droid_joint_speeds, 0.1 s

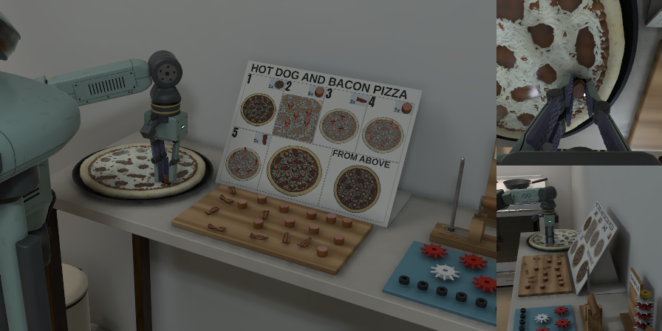R joints -53 104 77 99 74 100 131, 721 11 41, 0 0 -100, 0 -100 0, 16. Torso joints 563. Camera -501 -775 711, 82 39 -41, 44 -90 3

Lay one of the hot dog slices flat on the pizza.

[-0.02, 0.00, 0.00, 0.02, 0.00, 0.00, 0.00, 0.77, 0.000]
